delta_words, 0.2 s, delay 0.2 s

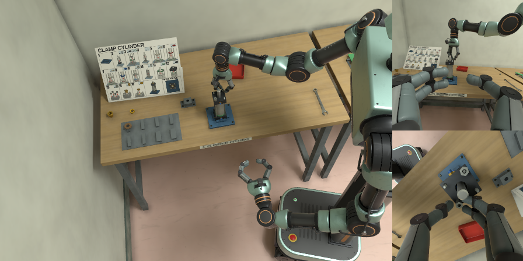R 13 1273 1054, 0 100 0, -90 -1 44, 14, tips 0 -16 146, 12 15 146, -12 15 147. L 112 1237 651, -17 -11 98, 99 0 17, 29, tips 0 24 129, 12 -23 131, -12 -23 131. Base. Camera 2317, -7 84 54, 100 9 0

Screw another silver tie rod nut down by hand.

R right 1 cw 1 close 14t500508500i500493500m500495500 L close 1t500500500i500501500m500500500 B500500500
